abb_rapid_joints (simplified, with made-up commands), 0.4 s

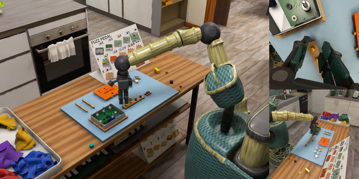R joints 145 10 55 98 -35 -71 6, 626 115 80, 0 0 -100, 81 -58 0, 32. Torso joints 280. Base. Camera -418 999 1080, 60 -56 -57, -68 -73 0
MoveAbsJ [145.2,9.7,55.2,98.5,-35.4,-70.7,6.5], v10, fine, tool0;
g_MoveTo 32.0;
Set_torso [280.0];
Set_base [0.0,0.0,0.0];

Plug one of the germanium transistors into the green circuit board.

MoveAbsJ [144.7,9.4,54.6,99.3,-35.7,-69.3,6.8], v10, fine, tool0;
g_MoveTo 22.0;
